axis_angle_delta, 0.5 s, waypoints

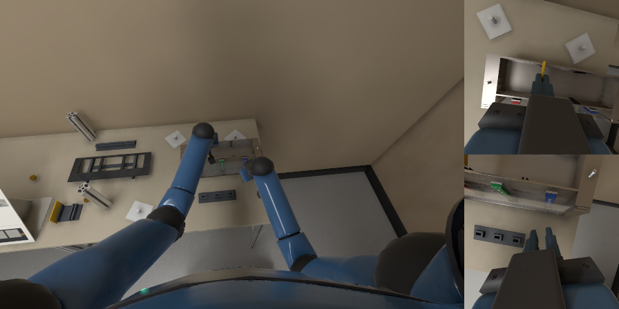R 522 -117 112, 41 9 -91, 35 -94 6, 18. L 668 42 148, 45 0 -89, 1 -100 0, 3. Base. Camera 100 -7 908, 55 -6 -83, -10 -99 0

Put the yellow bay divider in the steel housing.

right position: 0.0 0.0 0.0
left position: -0.2 -0.3 -0.4; rotation: 0.19 0.98 0.08 0.8; gripper: 0.0
base: 0.0 0.0 0.0
